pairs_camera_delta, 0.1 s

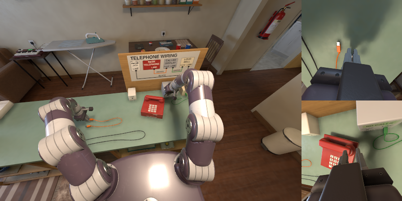R 131 -56 859, -27 32 91, 95 -7 31, 27. L -516 154 828, -1 58 81, -7 -81 58, 7. Base. Camera 781, 0 -64 -77

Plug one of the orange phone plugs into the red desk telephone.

R: position x=-59 y=+18 z=-21 rotation rx=-2.5 ry=-7.5 rz=+0.4 | L: position x=+59 y=-17 z=-2 rotation rx=+8.9 ry=+8.5 rz=+9.2 grip=-7 | base forward=+0 left=+0 turn_left=+0.0
